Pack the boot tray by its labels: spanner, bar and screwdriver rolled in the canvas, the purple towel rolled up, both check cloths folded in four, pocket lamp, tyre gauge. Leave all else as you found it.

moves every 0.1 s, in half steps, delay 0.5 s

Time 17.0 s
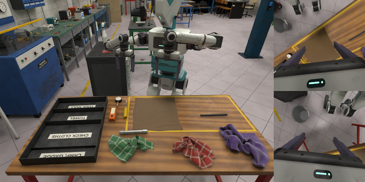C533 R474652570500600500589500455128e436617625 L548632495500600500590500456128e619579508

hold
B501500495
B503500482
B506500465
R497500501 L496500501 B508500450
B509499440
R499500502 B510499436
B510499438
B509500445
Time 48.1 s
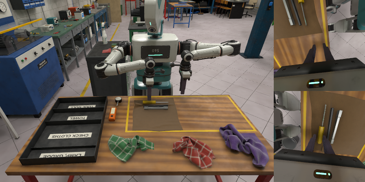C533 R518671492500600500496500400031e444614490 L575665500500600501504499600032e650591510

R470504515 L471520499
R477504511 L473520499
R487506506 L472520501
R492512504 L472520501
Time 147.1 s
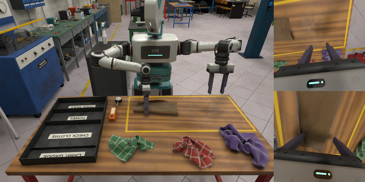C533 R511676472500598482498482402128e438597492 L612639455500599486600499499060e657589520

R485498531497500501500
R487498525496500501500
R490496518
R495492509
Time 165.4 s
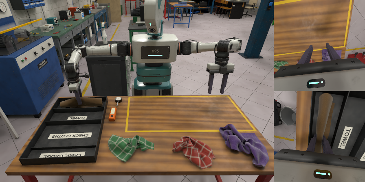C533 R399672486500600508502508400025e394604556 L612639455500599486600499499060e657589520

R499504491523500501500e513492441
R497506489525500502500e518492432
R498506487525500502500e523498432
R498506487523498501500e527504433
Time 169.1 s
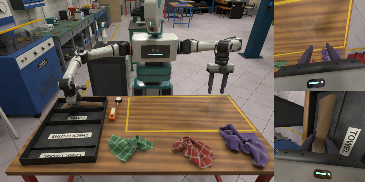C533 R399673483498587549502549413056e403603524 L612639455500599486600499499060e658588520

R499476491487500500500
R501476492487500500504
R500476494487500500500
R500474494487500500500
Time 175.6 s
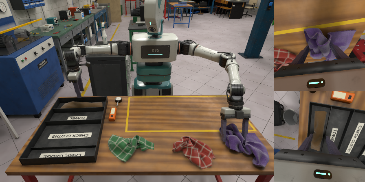C533 R406649478499600508503508400060e396599545 L623679400500591459600499499093e641606499

L504500499502500501490
L504500501502500501490
L502500501500500500490
L500500500500500500490
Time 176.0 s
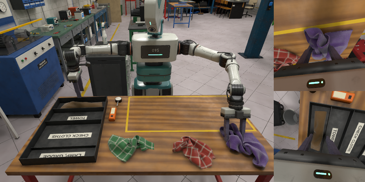C533 R406649478499600508503508400060e396599545 L623679400500591459600499499065e641606499

L500500500500500500490
L500500500500500500492
hold
hold
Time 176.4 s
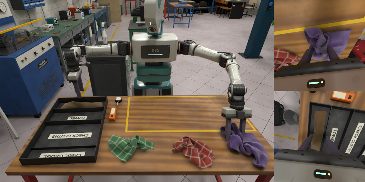C533 R406649478499600508503508400060e396599545 L624679400500591459600500499053e641606499

hold
L497500508500502500500
L494500517500502500497
L492500525500504500496
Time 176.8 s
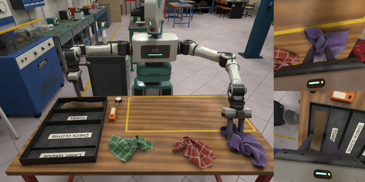C533 R406649478499600508503508400060e396599545 L624679400500591459600500499038e641606499

L490500530
L490500537500504500500
L490500541
L490500543502504501500
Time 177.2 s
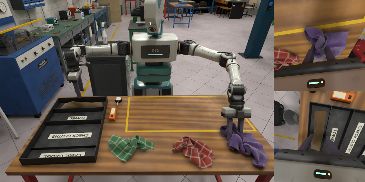C533 R406649478499600508503508400060e396599545 L624679402500591459600500498036e642606500

L487502544502504501504
L486500548502504501500
L485498550502506501500e524490529
L483500551502506501496e522490528
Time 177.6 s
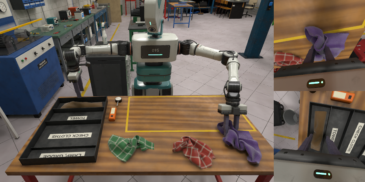C533 R406649478499600508503508400060e396599545 L622679409499591459600499496035e647605504

L482502553502506501500
L483504551502506501500
L482500549502506501505
L480500548502506501500
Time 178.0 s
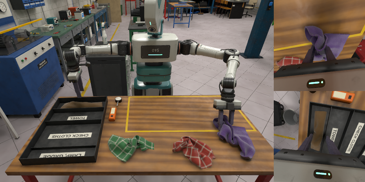C533 R406649478499600508503508400060e396599545 L619678419498591460600499493039e653604511

L477500545502506501514
L473502542502508501500
L468502540501510498500
L459502539501512498500
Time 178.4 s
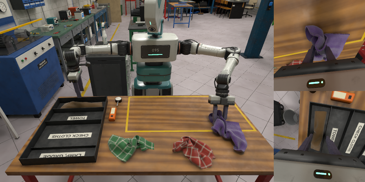C533 R406649478499600508503508400060e395599545 L615679430496592460599500488036e657603517

L451502540502514501497
L445500539502516501500
L441498537502516501500
L435498537502518501500e491494482
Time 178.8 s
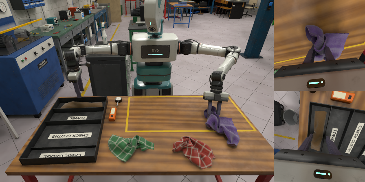C533 R406649478499600508503508400060e395599545 L611679439494592461599500484035e660603522

L432498539502518501497e487492477
L430500538500518500500
L431500536500520500500
L432500534502520501500
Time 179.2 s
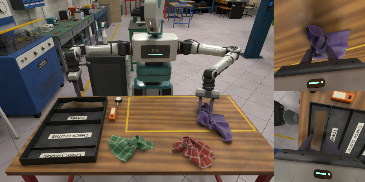C533 R406649478499600508503508400060e395599545 L599679448490592462596499472039e660604523

L434502535502518501500
L439502532502518501500
L444500530502518501505
L446500528500518500500
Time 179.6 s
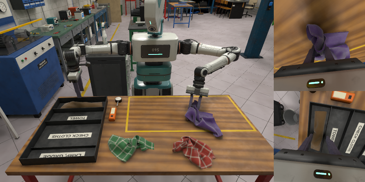C533 R406649478499600508503508400060e395598545 L584679457485592464591499459033e658603518

L446500528500516500500e471496467
L447500527502516501500e469492466
L445498526503518499505
L444498528501518498497
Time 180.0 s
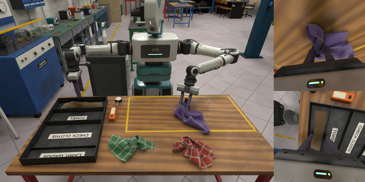C533 R406649478499600508503508400060e395598545 L570679464480593468585499447033e653603511

L445498526500518500500
L445500526502518501497
L446502524502516501500
L446502522500516500497
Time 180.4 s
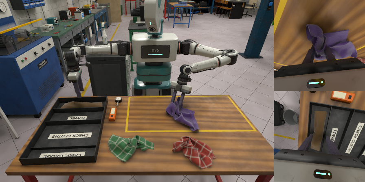C533 R406648478499600508503508400060e395599545 L558679470477593471577499437038e647603504

L449502521500516500500
L453502520500516500509
L458500520502516501500
L463500515503514499500
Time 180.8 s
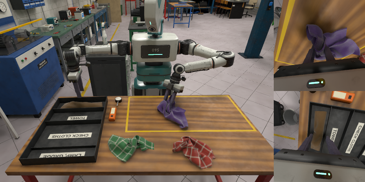C533 R406648478499600508503508400060e395599545 L546678475474593475568499427036e638603496

L468500513501514498500
L475500511500512500500
L482498509499510502500
L492500506
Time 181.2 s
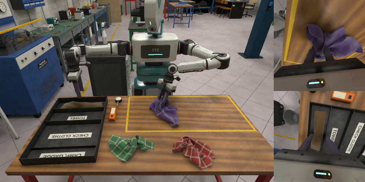C533 R406649478499600508503508400060e395599545 L536679479472593478560499420033e628604490

L497500503500502500500
hold
hold
hold
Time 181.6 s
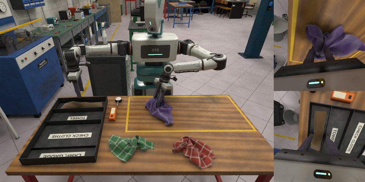C533 R406649478499600508503508400060e395599545 L529679482471594482551499414035e622604487

R503498499 L501500498500500500508
R505498497 L500500500500500500515
R508496496 L500500500
R510494495 L500498500
R512492496 L501490503502496501500
R512492496 L505478504504492501500
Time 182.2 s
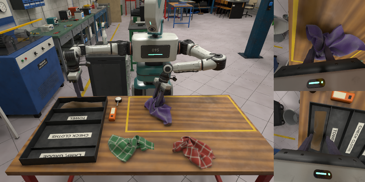C533 R406649478499600508503508400060e395599545 L528679483470594482549499413035e621604487

R512492496 L508464507504490501500
R513494494 L511454510502490501500
R515496494 L515448511501490503500
R517498493500500500503 L515450511503488503500
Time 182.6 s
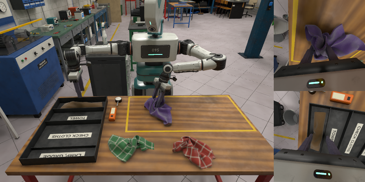C533 R408648477499600508503508400060e396598544 L528679483470594482549499413050e621604487

R520498492 L516458508504488501500
R520500490 L515468505506488502500e518476510
R525500489501496498500 L514478503508480503500
R530500487500494500494 L515486499507472504503
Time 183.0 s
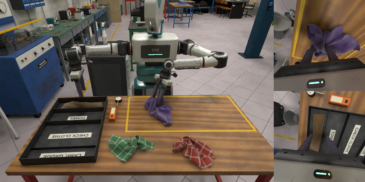C533 R410646476499600508503508400060e396598542 L529673484470594483554502416050e623600488

R533500484498494499500 L514490496508468507500
R535500482498494499500 L514492496508468507500
R538500481498492499500 L513494498511466506500
R541502478498490499500 L513494498511466506495
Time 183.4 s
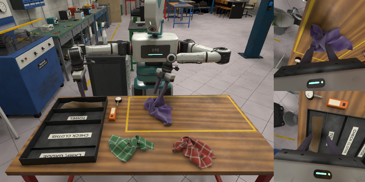C533 R415646474499600508503508400063e397597539 L533662486470594482562505422050e627595490

R546502477498488499500 L516494497508466507500
R549500479498488499500 L516494495508466507500
R552500477498488499503e517488468 L514494496511466506504
R553502475499486497497 L514496496511464506500
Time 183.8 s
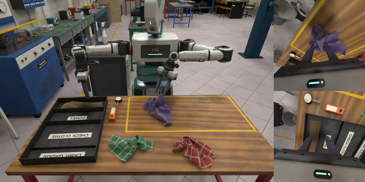C533 R422646471499600507507507401057e398596535 L536659486470593481578512439052e630594492

R553502475499484497500 L514496496508464507500e511494510
R552502477498484499493 L514496496508466507500
R554502476496486499500 L513496498510466508500
R557502475496486499493 L513496498510464508500
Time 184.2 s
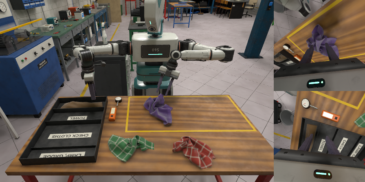C533 R430646467499600506515506401057e401596528 L539658486471593480589519460053e634594494

R556504477498484499500e527490465 L513498498511464506503
R556504479498484499500 L513500498509466505500
R556502479496484499500 L511500499508466507500
R553504480496484499500 L511502499508466509500
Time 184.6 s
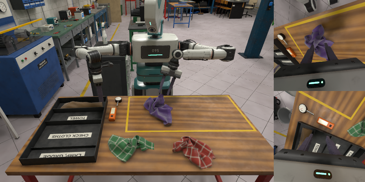C533 R443646461499600505527505404059e406594520 L542657485472593479596527490047e636594496

R553502480499484497500 L513502500508466509495
R553502482499484497503 L513502500508466507493
R552504484496484499500 L511504499508466507500
R550506483496484499497 L511504499510466508500
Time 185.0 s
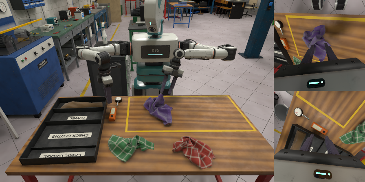C533 R456647456499600503538503408052e412592512 L545656485473594478593531518047e638594497

R550504483498484499500 L511504499509466509500
R551504486500486500500 L511504499508466509500
R553506486500484500500 L510504501508466507500
R553508486500482500493 L509504499508466507500e507498504
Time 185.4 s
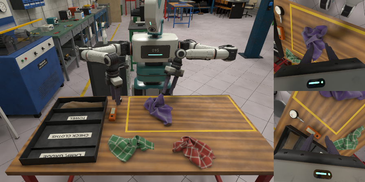C533 R468647452500600502549502413052e418592505 L547656485473593477583535544049e641595499

R555512487500482500500 L509506499508466509503e506500506
R558514486498482499500 L508506501508466509500e506502506
R558516486498482499500 L506508502508468507500
R557516487500480500500 L504506499508468507497
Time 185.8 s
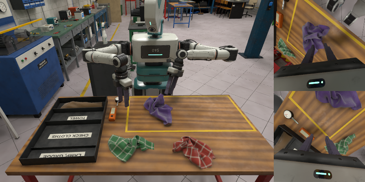C533 R477648449500600500558500419055e426592499 L549657485473593476568536564043e643597501

R559516488500480500500 L504504499508466509500
R559518488500480500497 L504506499508466509500
R559520488498480499500 L503506499508466509500
R559520488499480497500 L499508497509466509500
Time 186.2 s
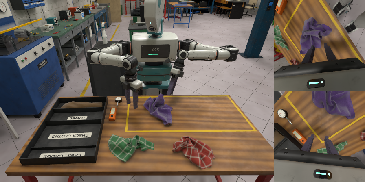C533 R491651445499600500570501429048e435593493 L551658485474593475543535583043e645597502

R559520488501478498500 L499508497509466509500
R559520486500478500500 L499510496508466509500
R557520487498480499500 L497512495508464509500
R553518488498480499500 L497512495508464509500
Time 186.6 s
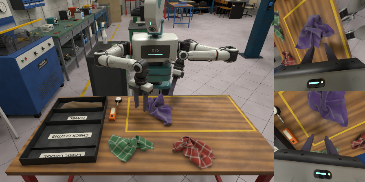C533 R504655442499600501580501440048e446594488 L551660484475593474518531593039e645598502

R550520489498480499500 L497512495507466511500
R549520491498480499497 L498512493507466511500e497506497
R546518490500482500500 L497512495508466509500e496504494
R541514491500482500506 L496512492508466509500
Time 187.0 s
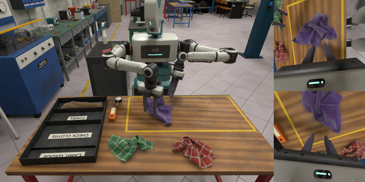C533 R517659440500600501589501454045e459597485 L551661483475593473491525596040e644601502

R538512494498482499515 L498512493507466511500
R534510494498484499500 L497510495505466510500
R529510495500486500500 L499508496508466509500
R525508494500486500500 L499508496508468509500
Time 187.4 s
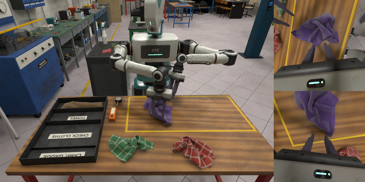C533 R527663438500600500594500466045e470599484 L551664482475593472467519592040e643603501

R520506496498486499483 L499506496508468509500
R516504497498488499500 L499504497506470508500
R509502499 L498502499503482505500
R504502499500498500500
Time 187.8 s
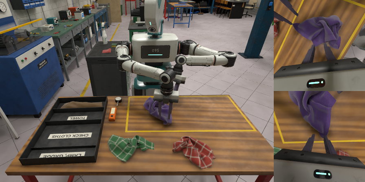C533 R536666436500600500598500481041e480601484 L550666480476593471440510579040e642605500

R500500500
L500500500500500500500
hold
hold
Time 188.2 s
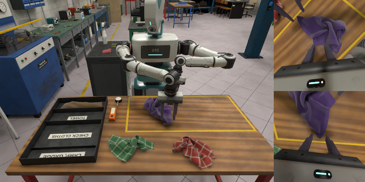C533 R541668435500600500600500490057e487601485 L550668479477593470423502564040e641608499

R501508498 L499508496
R501518498 L496518492
R500528500 L495526490
R499532502 L494530487
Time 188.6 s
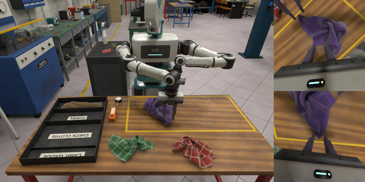C533 R541668435500600500600500492040e487602485 L550668479477593470420500560040e641608499

R500534500498500499500 L492532487e491510495
R501532498498500499505 L490530486502500501500
R500526500 L493524489
R502520501 L496520492
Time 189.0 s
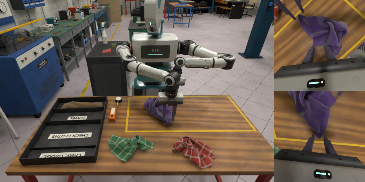C533 R541669434500600500600500492040e487603485 L550669478477593470420500560040e641609499

hold
R500504500500500500497
R500502500 L500504500
R500502500500500500497
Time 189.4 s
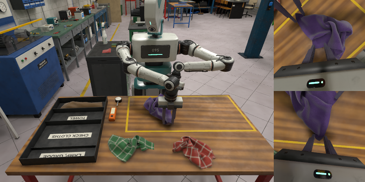C533 R541677434500600499600500492040e487606485 L548676475477593471420500560040e639612498

hold
hold
hold
hold
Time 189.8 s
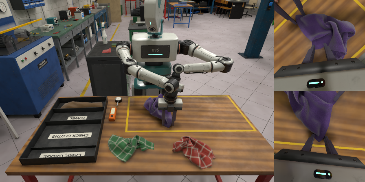C533 R542679435500600499600500492045e487607485 L547679474477593471420499560040e639613498

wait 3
R500504500
L500504500
R500506500
R500506500500500500494 L500506500500500500495
hold
L500504500
hold
R500506500
hold
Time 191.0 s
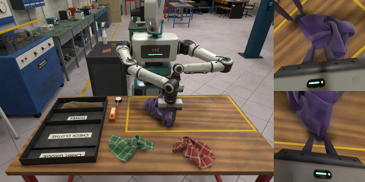C533 R542680435500600499600500492042e487607485 L547679474477593471420499560040e639613498

R501506498500500500495 L501506498501500498495
hold
R500508500
L502504501500500500500
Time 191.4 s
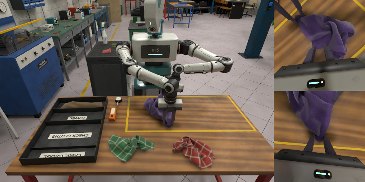C533 R542680435500600499600500492037e487607485 L547679474477593471420499560035e639613498

R500506500500500500494 L502506501500500500495
hold
hold
hold
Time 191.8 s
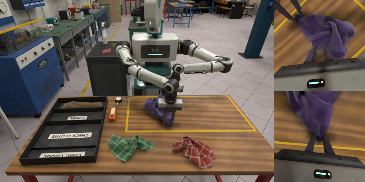C533 R542680435500600499600500492032e488607486 L547679474477593471420499560030e638613497

R501508498500500500495 L503506499501500498495
hold
R500506500
hold
R501506498501500498494 L503506499500500500494
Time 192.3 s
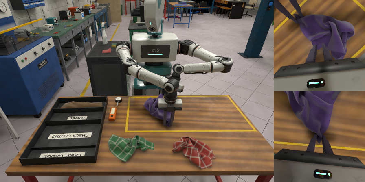C533 R541680435500600499600500492026e487607485 L547679474477593470420499561025e639613498

hold
R500508500500500500500 L502506501
hold
R500506500500500500495 L502506501501500498495
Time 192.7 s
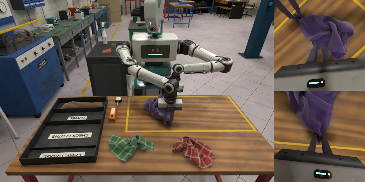C533 R541680435500600499600500492021e487607486 L547679474477593471420499561020e638613498

hold
hold
hold
R501508498500500500497 L500506500501500498497
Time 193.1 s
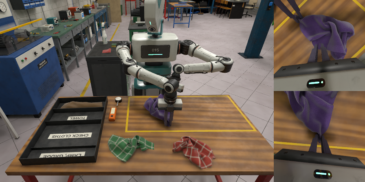C533 R541680435500600499600500492015e487608485 L547679474476593470420499561015e639613498

R501506498500500500504
hold
hold
R500508500500500500490 L502506501
hold
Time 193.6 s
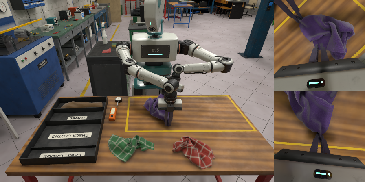C533 R541680435500600499600500492011e487607485 L547679474477593470421499561010e639613498

R500506500
hold
hold
hold
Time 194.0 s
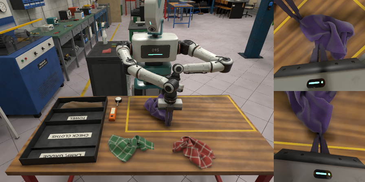C533 R541680435500600499600500492005e487607485 L547679474477593470421500561007e638613497

R500508500
hold
hold
R500506500
hold
hold
hold
R500508500
hold
hold
hold
R500506500
hold
hold
hold
R500508500
hold
hold
hold
R500506500
hold
hold
hold
R500508500
hold
hold
hold
R500506500
hold
hold
hold
R500508500
hold
hold
hold
R500506500
hold
hold
hold
R500508500
hold
hold
hold
R500506500
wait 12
R500508500
hold
hold
L503506499
hold
R500506500
R497500501500502500500 L503500499
R493494502500504500500 L503492499
R487482502500508500500 L503482499
R483470501500514500500 L503472497
R480464504500516500500 L503466497
R479464506502518501500 L506462496
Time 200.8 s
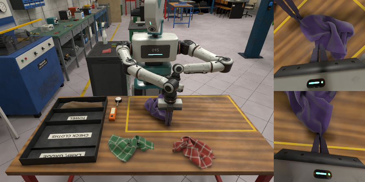C533 R541680435500600499600500492005e487607485 L547679474477593470421500561007e638613498

R479466506502518501500 L508464496
R481468506500518500500 L506468496
R485474506500516500500 L504474495
R489480503502512501500 L501480496
